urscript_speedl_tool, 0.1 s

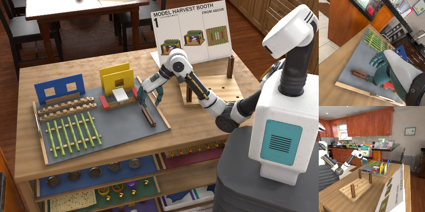R -52 961 1176, -8 100 -1, -95 -8 -30, 35, tips 15 22 124, 21 72 125, 4 73 125, -12 73 122, -28 75 109. Base. Camera 1076, -1 64 77, 100 2 0

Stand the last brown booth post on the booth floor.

speedl(in_tool([-0.005, 0.003, 0.127, 0.18, -0.23, -0.27]), a=5)
rq_move(160)
set_thumb([0.000, 0.000, 0.000])
set_index([0.000, 0.000, 0.000])
set_middle([0.000, 0.000, 0.000])
set_ring([0.000, 0.000, 0.000])
set_little([0.000, 0.000, 0.000])
set_base([0.000, 0.000, 0.00])
